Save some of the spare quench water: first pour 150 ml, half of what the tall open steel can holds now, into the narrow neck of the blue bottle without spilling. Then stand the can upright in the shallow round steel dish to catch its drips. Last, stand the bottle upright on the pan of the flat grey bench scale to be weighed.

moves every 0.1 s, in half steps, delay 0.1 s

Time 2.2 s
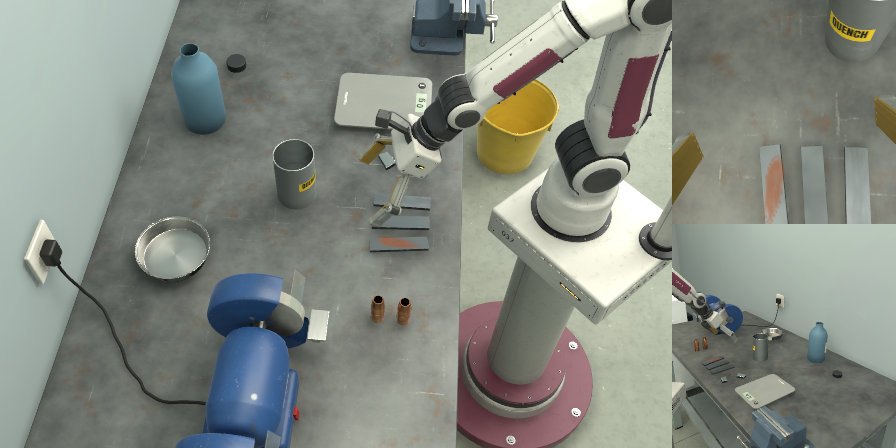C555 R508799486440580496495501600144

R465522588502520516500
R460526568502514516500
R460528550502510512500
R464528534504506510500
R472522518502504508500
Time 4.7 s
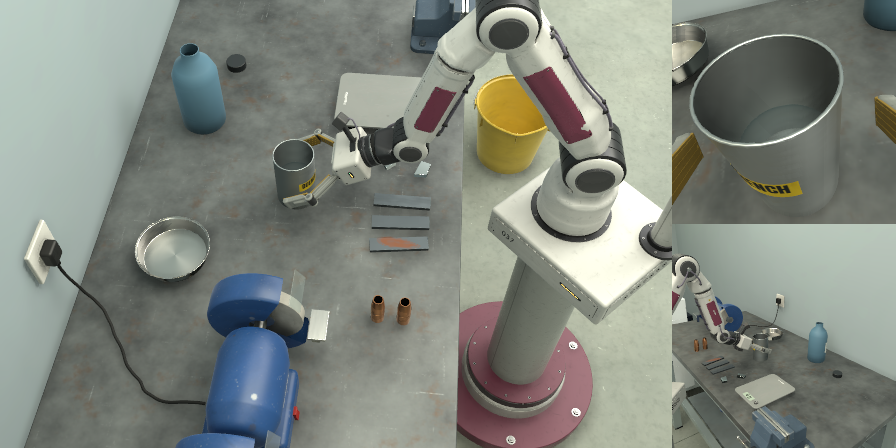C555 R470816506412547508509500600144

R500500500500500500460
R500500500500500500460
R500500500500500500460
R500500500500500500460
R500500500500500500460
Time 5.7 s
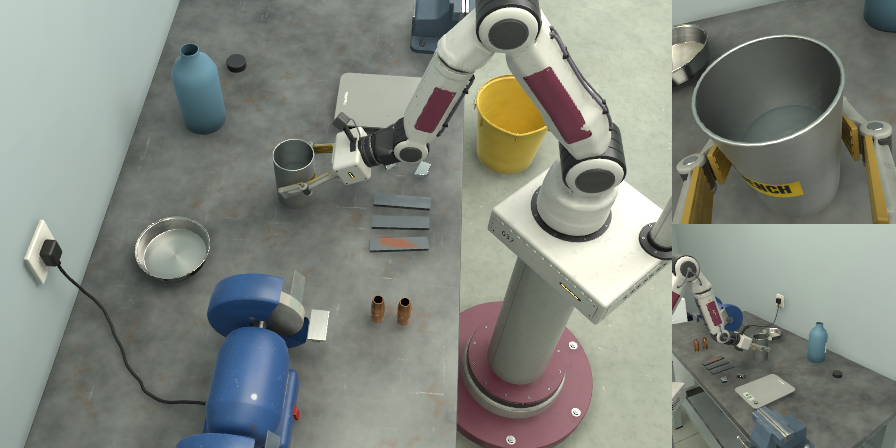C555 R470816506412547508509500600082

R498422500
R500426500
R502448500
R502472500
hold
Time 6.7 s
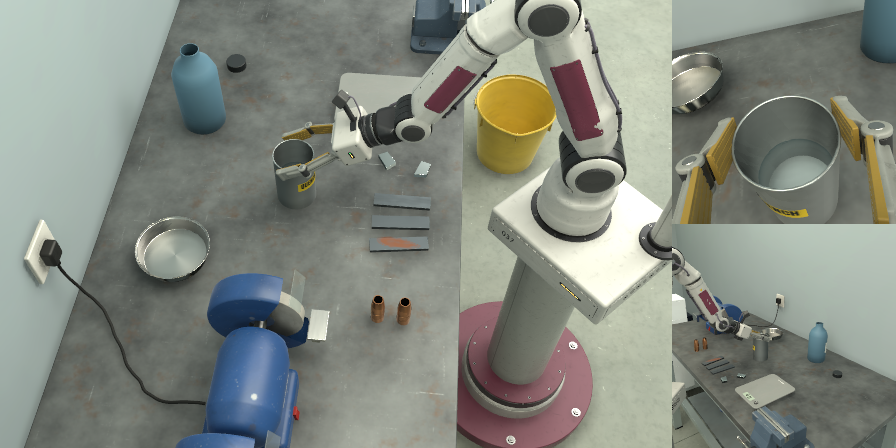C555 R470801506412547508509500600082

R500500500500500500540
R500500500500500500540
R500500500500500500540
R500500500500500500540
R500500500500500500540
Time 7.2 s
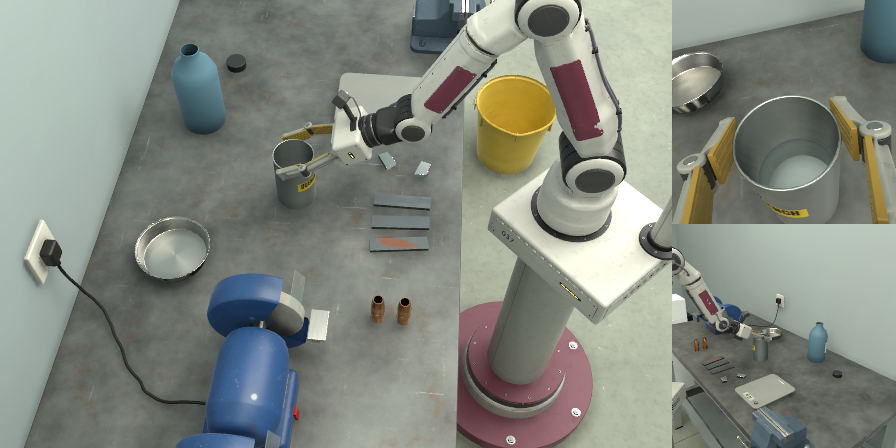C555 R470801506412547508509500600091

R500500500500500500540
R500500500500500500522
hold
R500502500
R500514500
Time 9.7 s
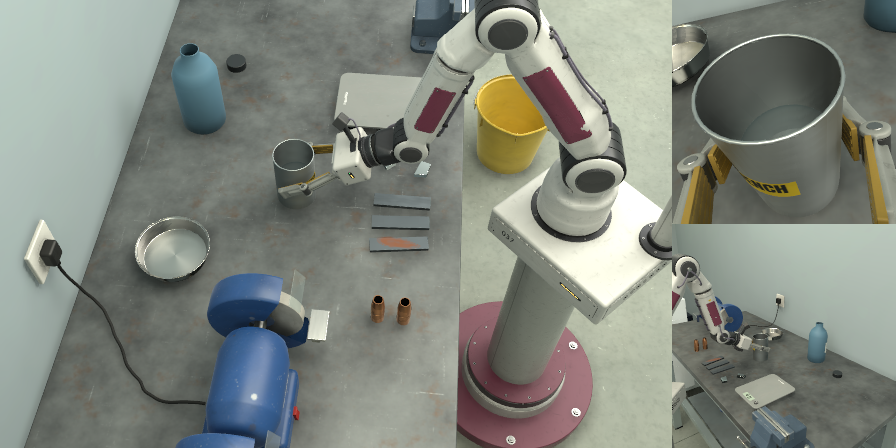C555 R470816506412547508509500600081

R500470500500500500490
R500442500
R500424500
R500424500
R500442500
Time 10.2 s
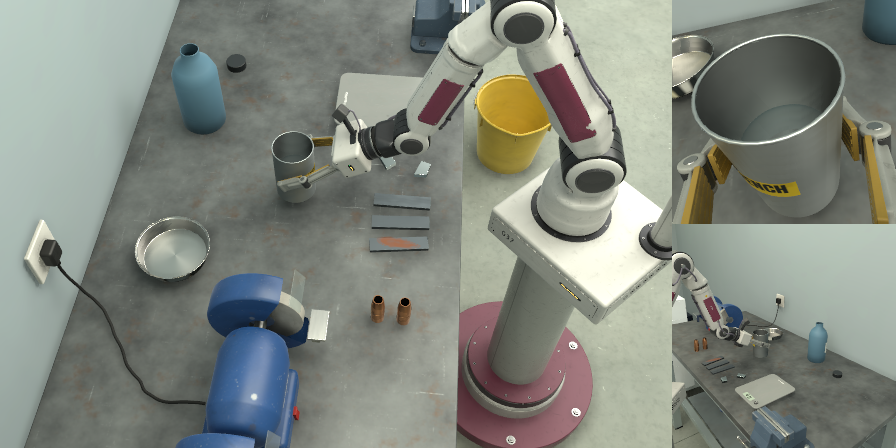C555 R470806506412547508509500600082

R500466500
hold
hold
hold
hold
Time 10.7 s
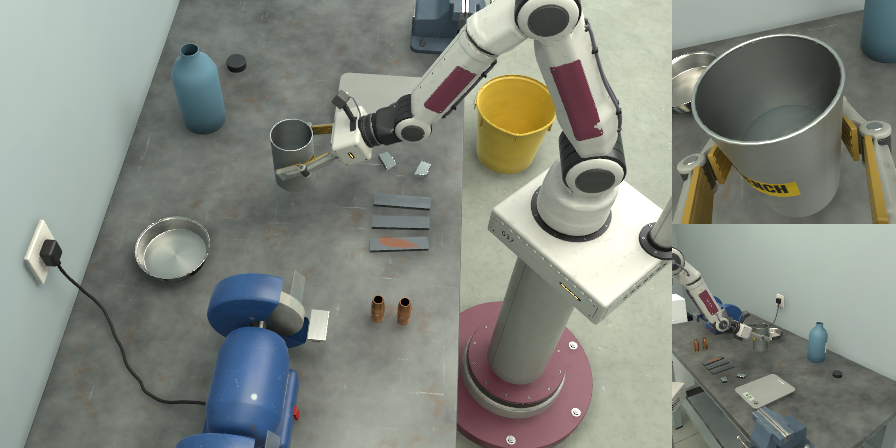C555 R470801506412547508509500600082

R492494502
R482488504498502500500
R460476510496504500500
R442466516492506500500
R420454523490508500500
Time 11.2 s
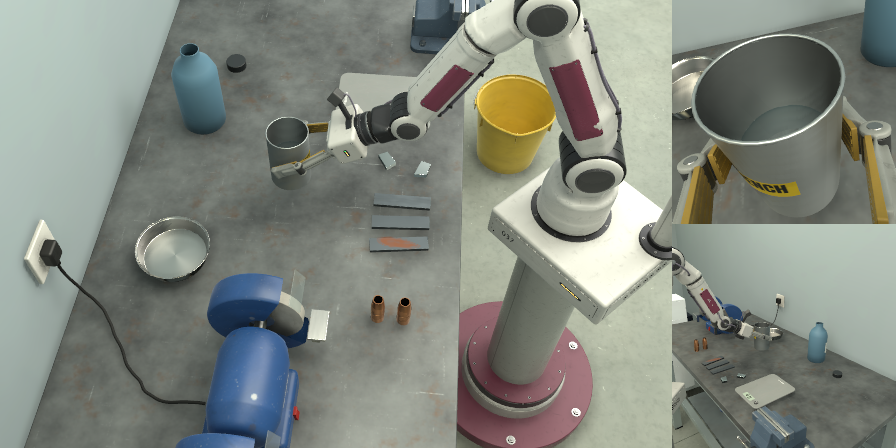C555 R465798507412547508510502599082

R408446529490508502500
R398440533490510502500
R396436535488510504500
R394436535488510502500
R394436537488510504500
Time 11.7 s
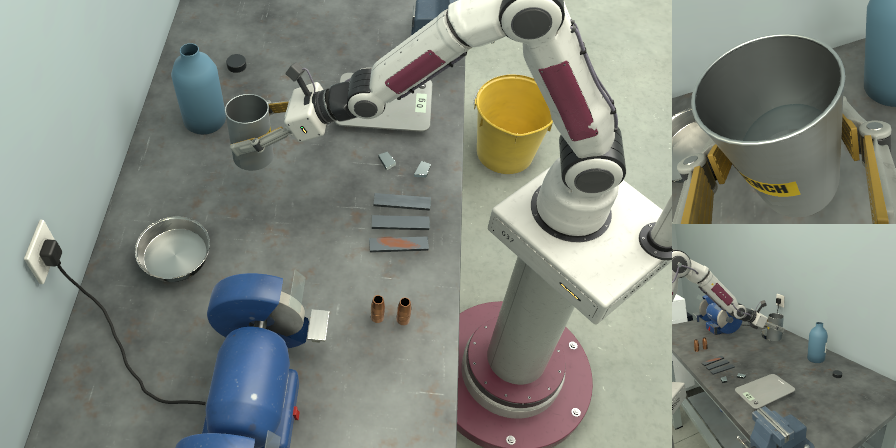C555 R444787513413547510517510598082

R394438539486512504500
R396440541484514504500
R400442545478516504500
R406448549474520506500
R422460549468522508500
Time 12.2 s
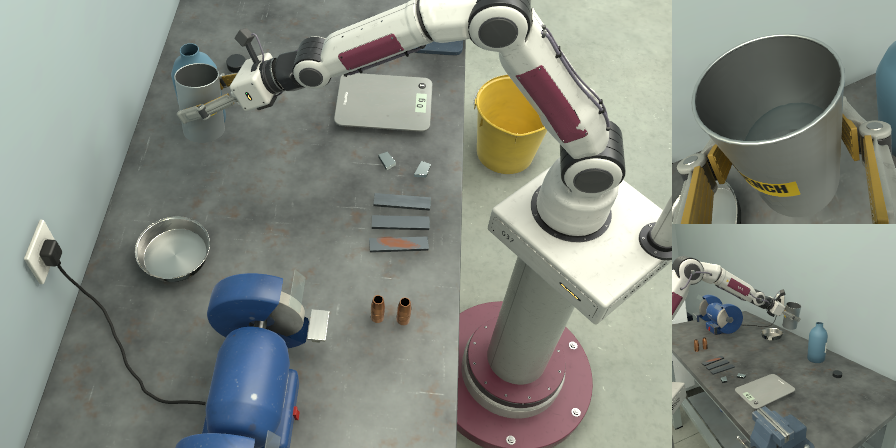C555 R423775521413548513525521595082

R440472546466524508500
R458482544464526508500
R470490540464526508500
R480496536464524508500
R484500534464524508500
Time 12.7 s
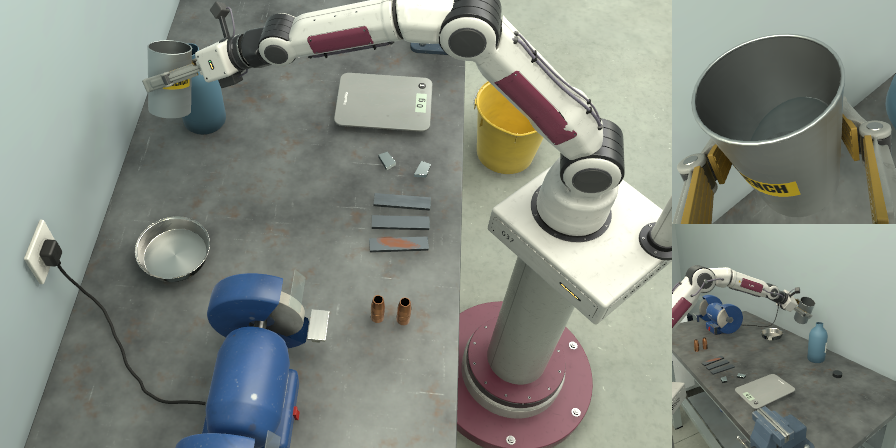C555 R409769532413547516541548578082

R488500534464524508500
R488502534464524508500
R490498530468520508500
R490500524474516506500
R494498518482512504500
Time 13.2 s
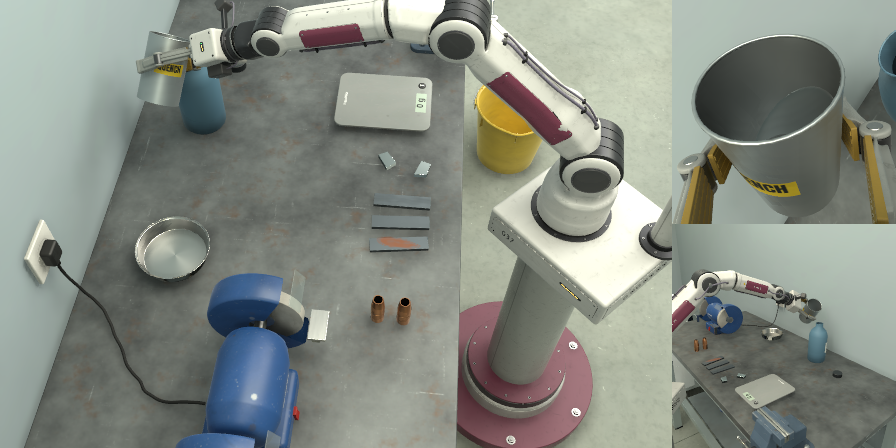C555 R406770539414547519549568554082

R496498512488508504500
hold
R500500502496502502500
hold
hold
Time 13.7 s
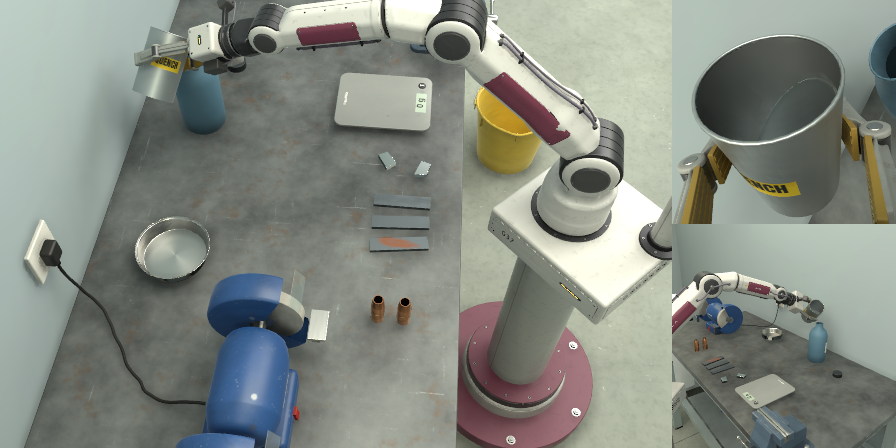C555 R405770541414547519550573547082

R500498500
hold
hold
hold
hold
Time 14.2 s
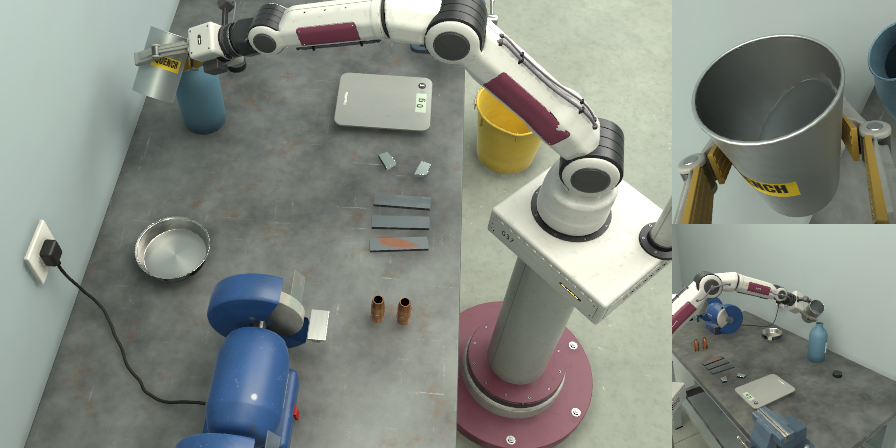C555 R405770541414547519550573547082

hold
hold
hold
hold
R502506510488508502500
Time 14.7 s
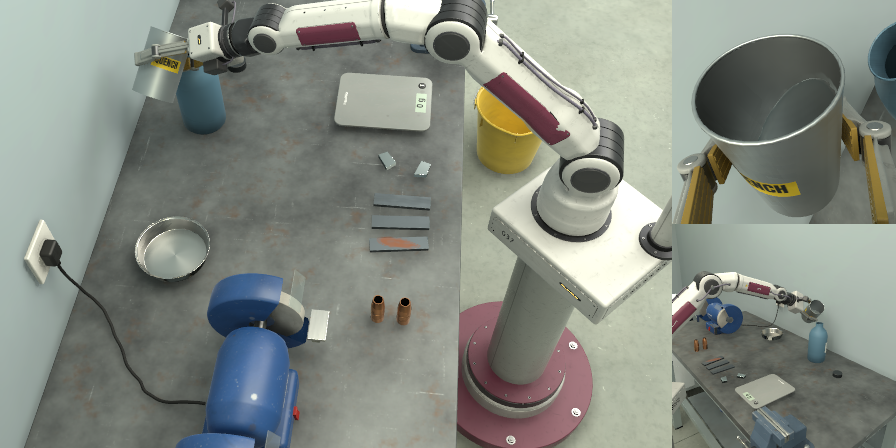C555 R405770541414547519550573547082

R504514520478514504500
R504518524470520506500
R504516520468520508500
R500508510470518508500
R498502504474514506500
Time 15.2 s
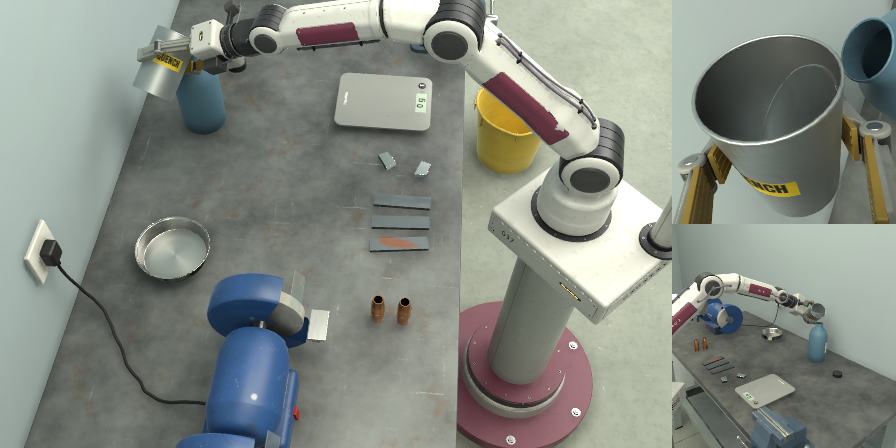C555 R406773545414547521551582527082

R496496500482510504500
R498494500488506502500
R500496500494504502500
R500496500494504502500
R500496500
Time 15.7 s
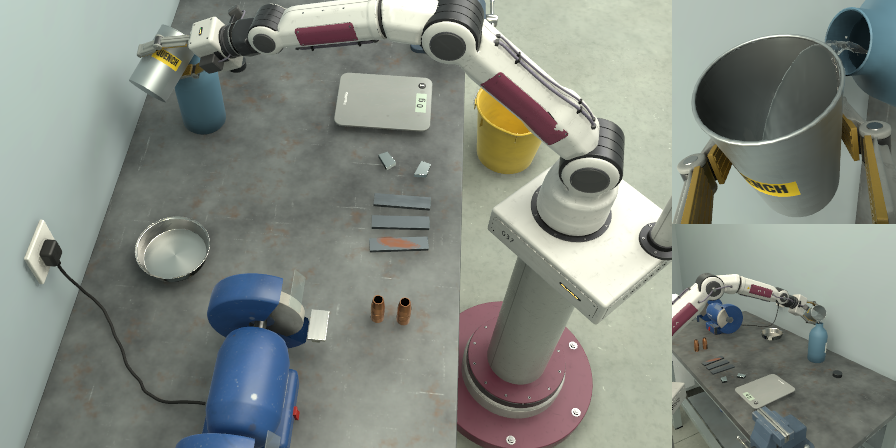C555 R405773545414547521551585514082

R500496500496502502500
R500496500496502502500
R500496500496502502500
R500496500496502502500
R500496500
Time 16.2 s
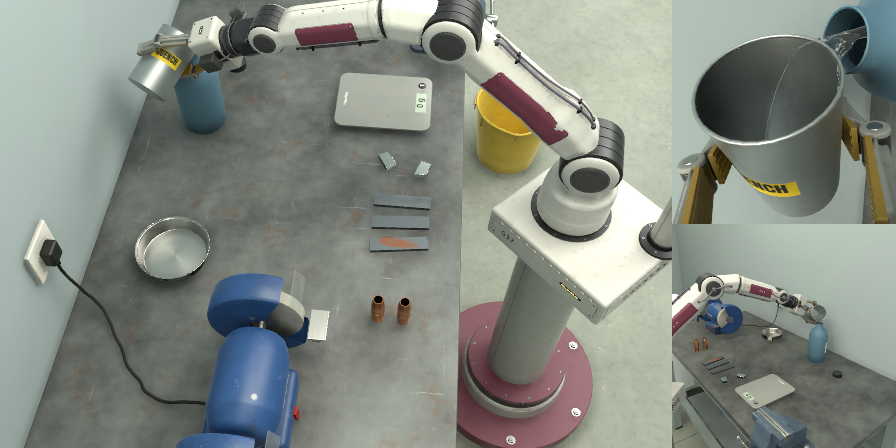C555 R405773545414547521550586511082

R500496502496502500500
R500496502496502500500
R500496502496502502500
R500498500496502502500
R500498500496502502500
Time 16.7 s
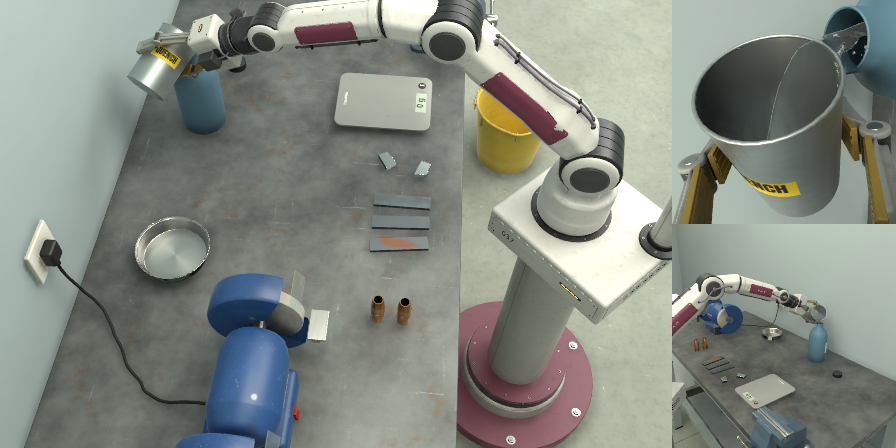C555 R405773546414547521549587508082

R500496500496502500500
R500496500496502500500
R500496500496502502500
R500498500496502502500
R500498500496502502500
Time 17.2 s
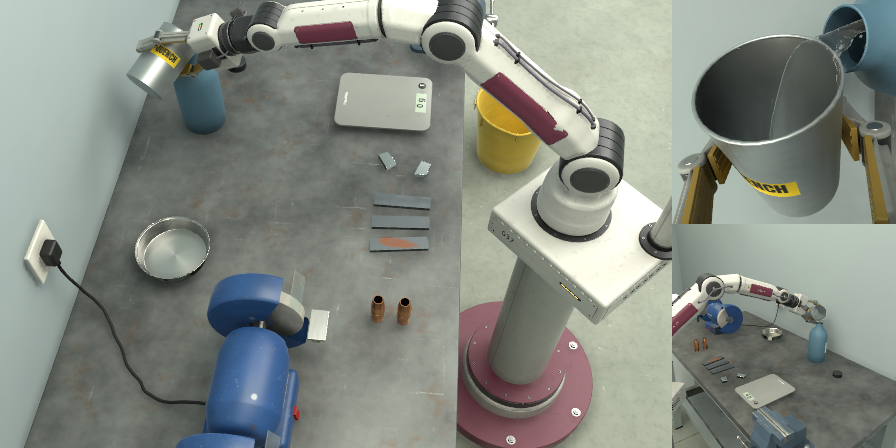C555 R405772546414547521549587504082

R500496502496502500500
R500496502496502500500
R500496502496502502500
R500498500496502502500
R500498500496502502500
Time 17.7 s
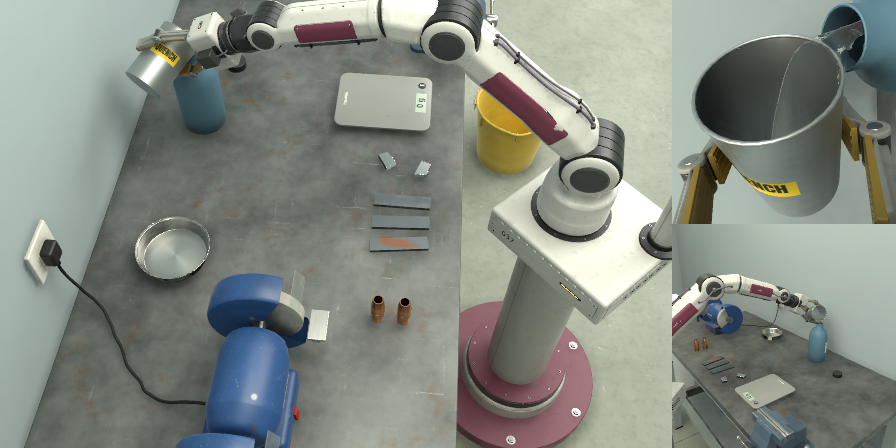C555 R405772546414547521548588501082

R500498500496502500500
R500496500496502500500
R500496502496502502500
R500496502496502502500
R500498502496502502500
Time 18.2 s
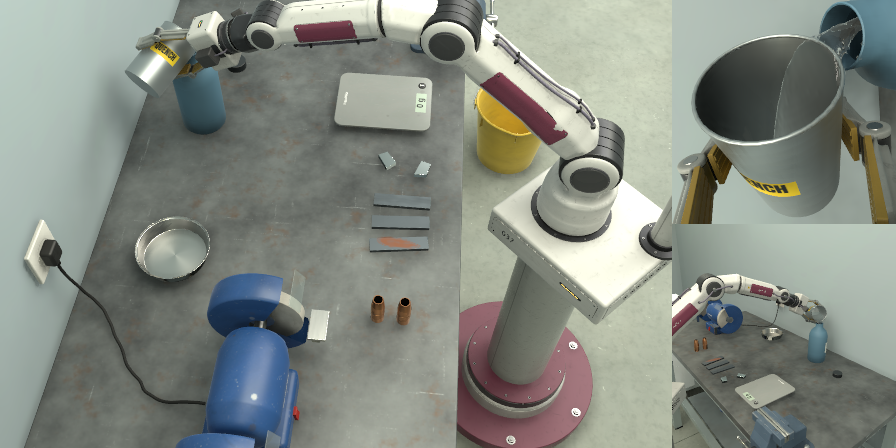C555 R404772546414547521548588498082

R500496500496504502500
hold
R500496500496502500500
R500498502496502500500
R500498502496502502500
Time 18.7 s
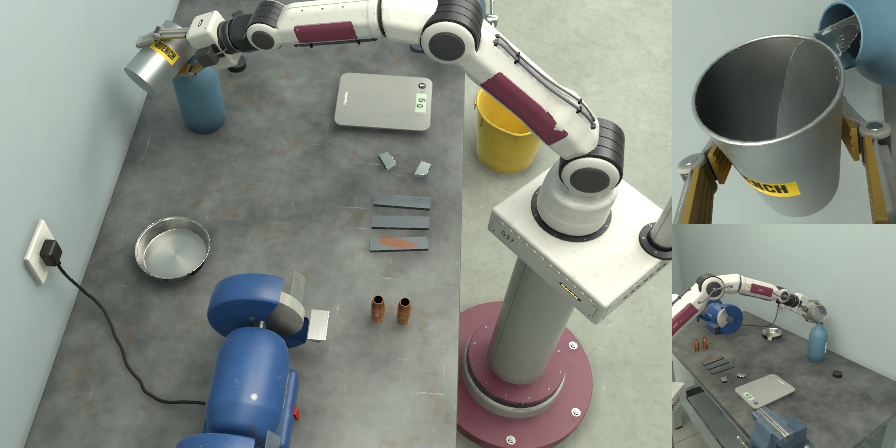C555 R404771547414547522547588494082

R500498500496502502500
R500496500496502502500
hold
R502500498508496498500
R506504496522488494500
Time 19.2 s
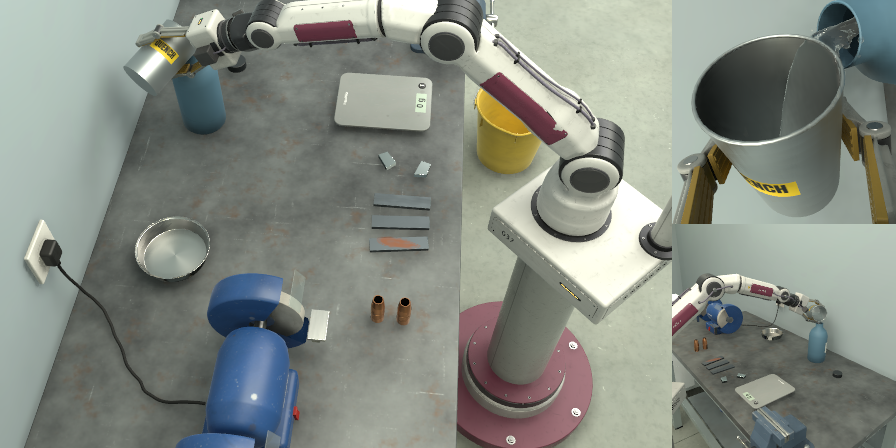C555 R404771547414547522546588492082

R508506494532482492500
R506506492532480492500
R504504494522486494500
hold
hold
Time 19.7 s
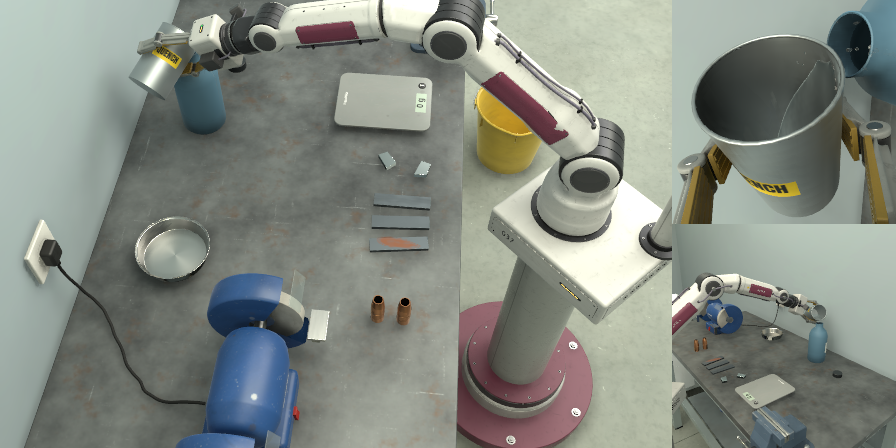C555 R405772546414547521550585515081

hold
hold
hold
R500498498504498500500
R500498494508496498500
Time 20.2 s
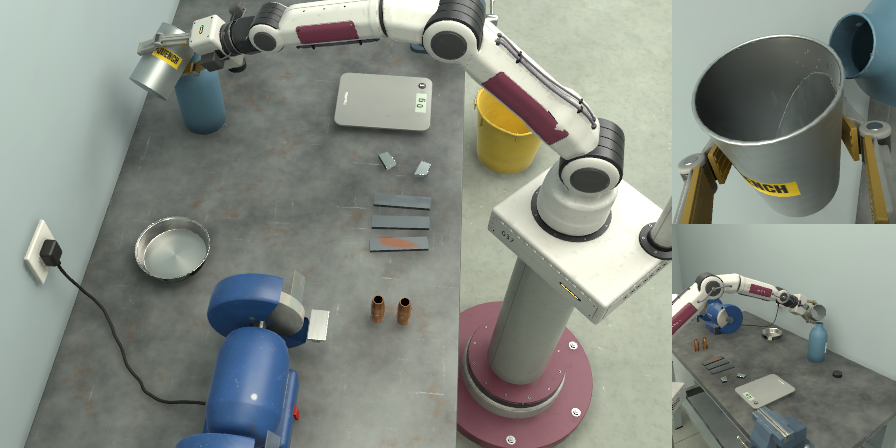C555 R405772546414547521550585515081

R500496488516490496500
R500496484522486494500
R500496480528482494500
R500496476534478492500
R500496472536476492500
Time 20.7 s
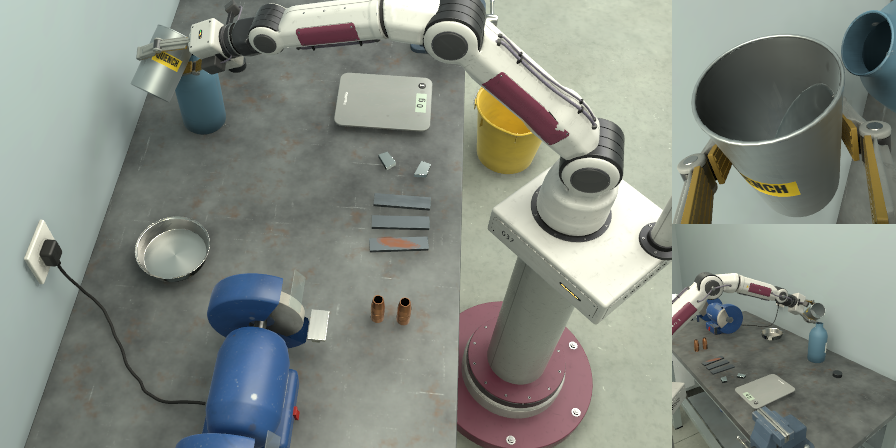C555 R405772543414547520551579533081

R498496466536474492500
R496496454536474494500
R494496442536474494500
R492498430536472494500
R491498426534472494500
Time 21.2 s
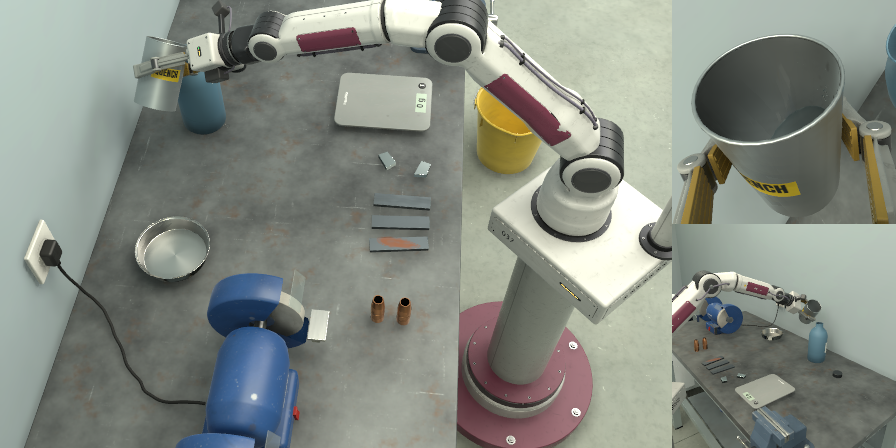C555 R405771535413547517547564561081

R491498422534470494500
R491498422534470496500
R493500420534470496500
R495502418534470496500
R497508412534470496500
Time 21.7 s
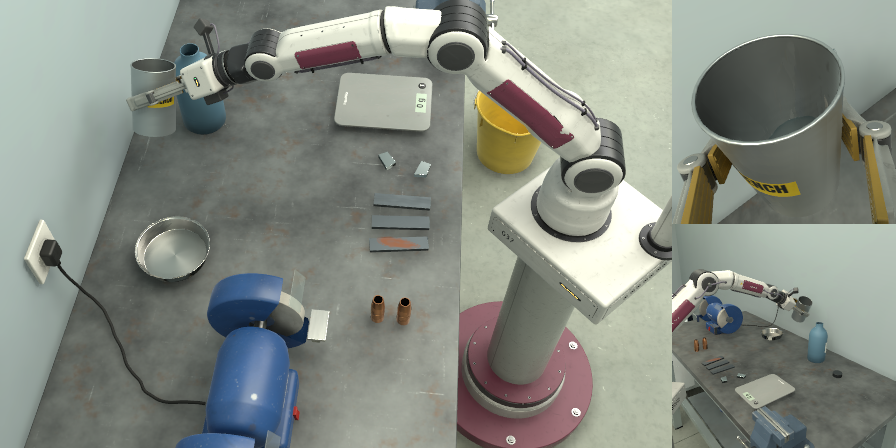C555 R403772516412547509531540586081

R501516406534470498500
R505528396532468498500
R509536390530468500500
R513550384526470500500
R519558384522472500500
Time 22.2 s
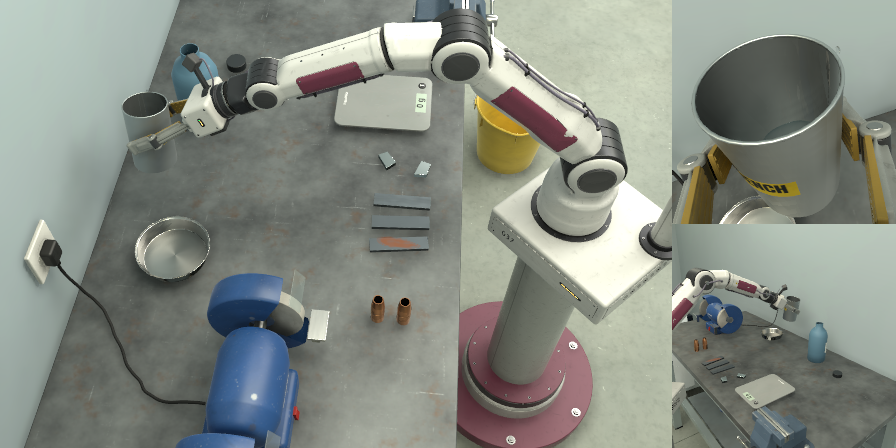C555 R403776497412547501511518598081

R523568386518474500500
R525570392516476500500
R523572402512478500500
R521568418510482500500
R518556442506488500500
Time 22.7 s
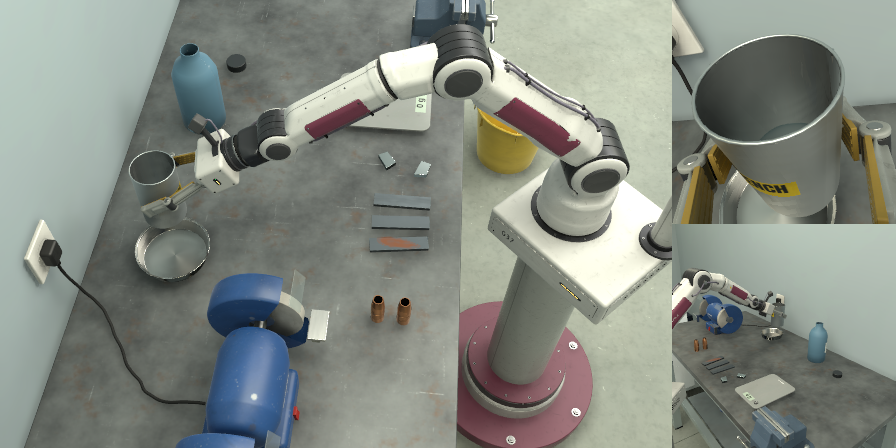C555 R408792471412547491491502600081

R512540464
R506520484
R502508492
hold
hold
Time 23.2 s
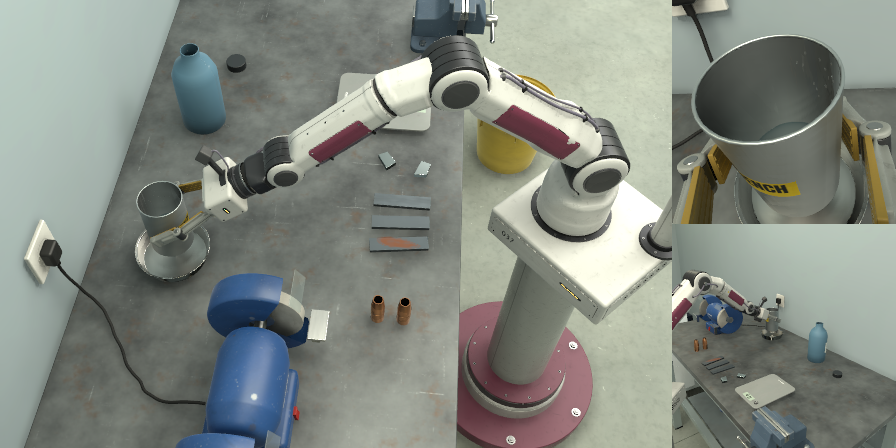C555 R410799465412547488487500599081

hold
R500508500
R500518500
R500536500
R500550502
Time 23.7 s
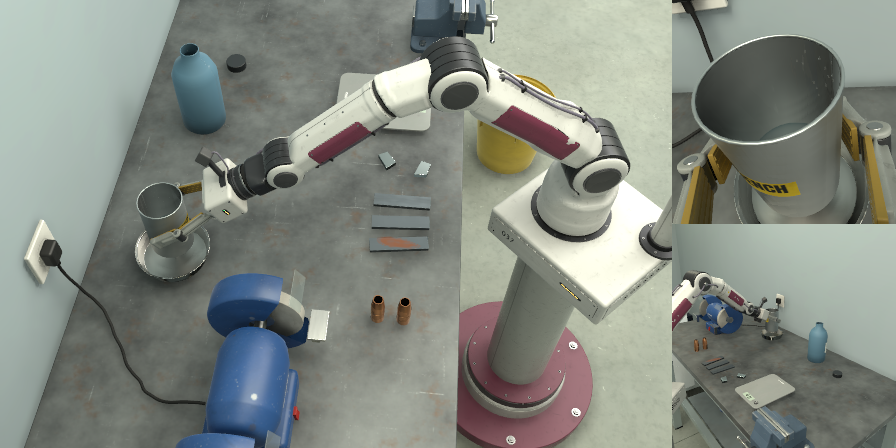C555 R410801465412547488487500599081

R500552502
R500544502
R500532500502500500500
R500524500502500500523
hold
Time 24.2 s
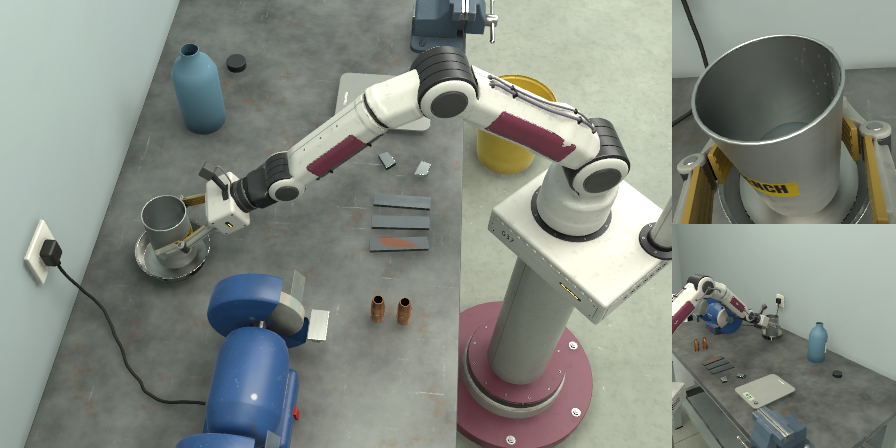C555 R410811465412547488487500599081

hold
hold
hold
hold
hold
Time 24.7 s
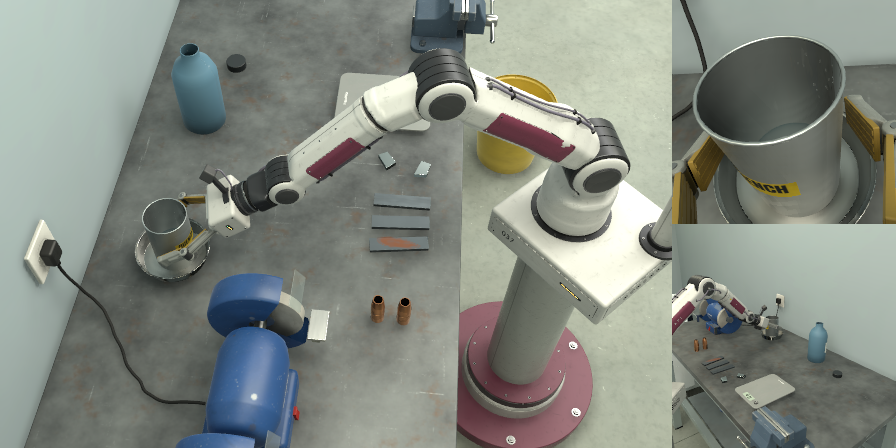C555 R410812465412547488487500599105

R500502500
hold
hold
hold
R512496502
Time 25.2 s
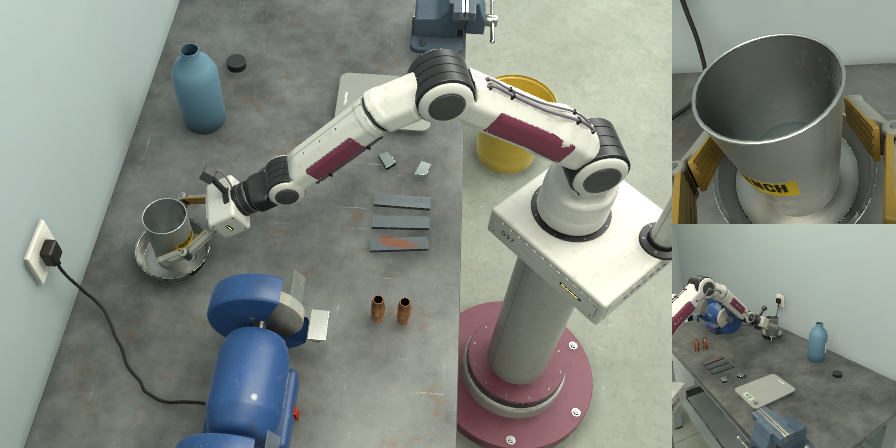C555 R410812465412547488487500599105

R526488504
R550476506
R572466510
R592456515
R600452525500502498505
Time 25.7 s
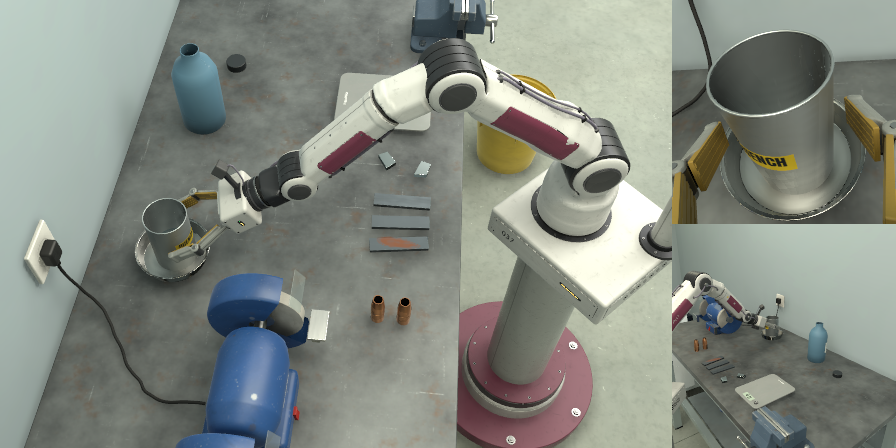C555 R420808466412547488487500599105

R586456551500506498500
R565464580500512496510
R537474606500516494500
R519478620500518492505
R511482626500520492500
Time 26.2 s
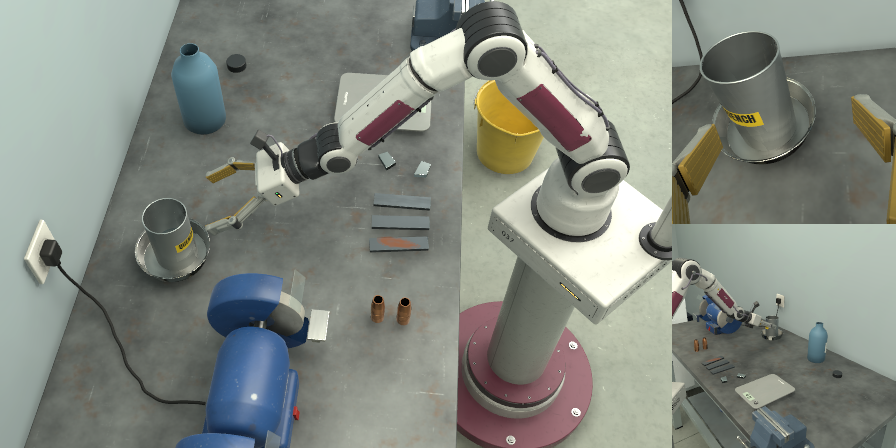C555 R435800481413548494494500600118

R513482626500520492505
R517482624500520492500
R521484626500520492506
R525484624500522494500
R529484624500522494505
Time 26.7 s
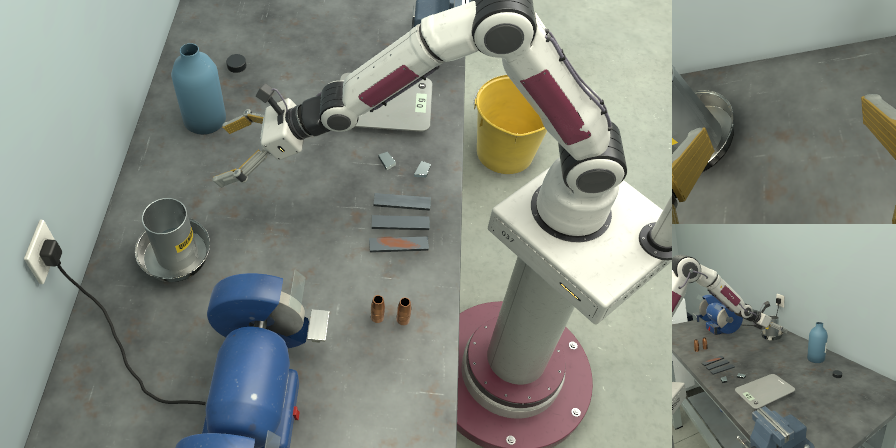C555 R438796506416553506507500600131

R533484622500522492500
R535486624500520492505
R533488624500520494500
R527498624500520496503
R507510612500518498500
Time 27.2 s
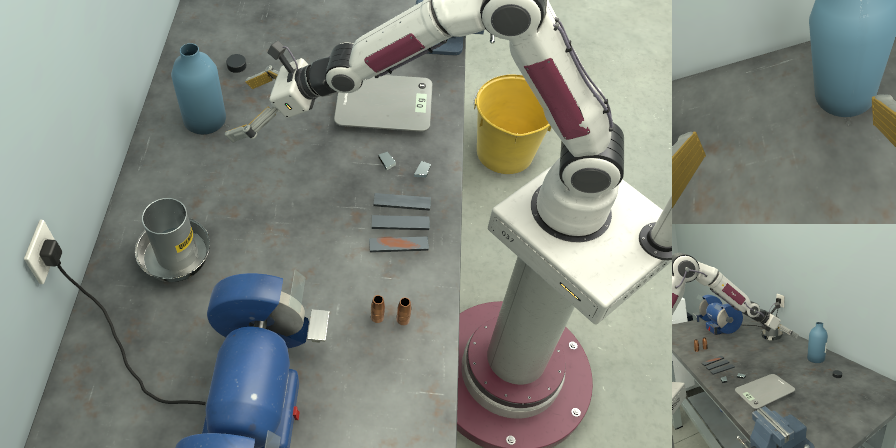C555 R445793536421558519524500597143

R489524596500516500500
R476530566
R476524540
R484514518502502502500
hold
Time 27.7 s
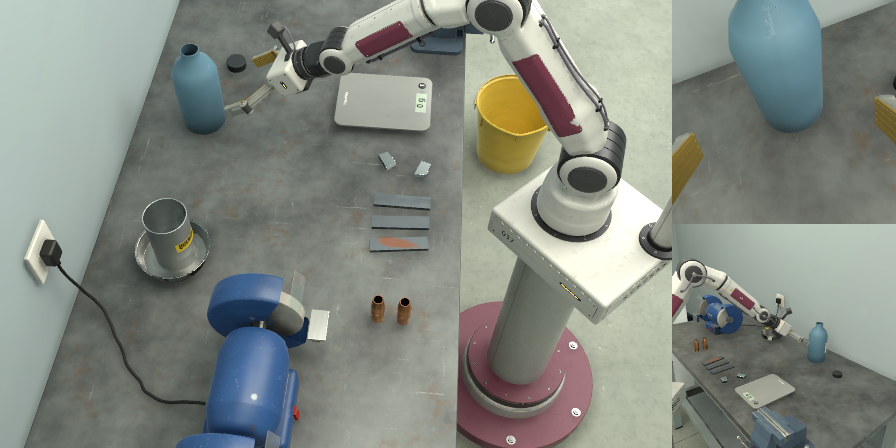C555 R442797552423558526532500595144

hold
hold
hold
R490504502
R478508506
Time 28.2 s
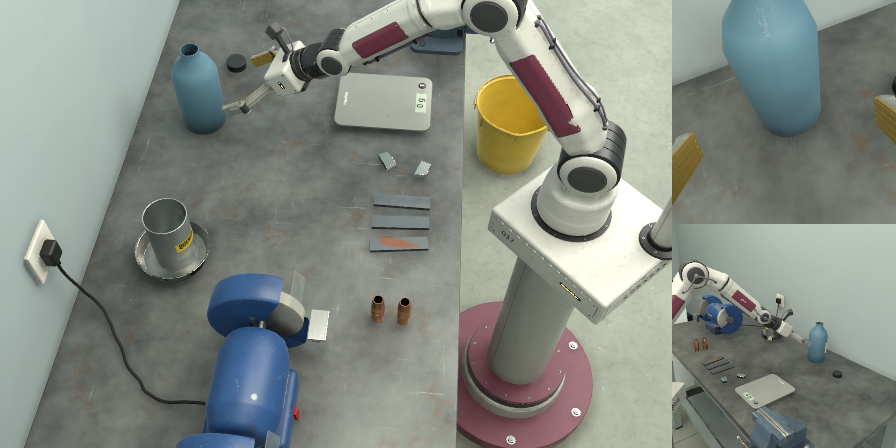C555 R442798552422557526532500595144

R454518514
R436524522
R418530529
R410530531
R414528529
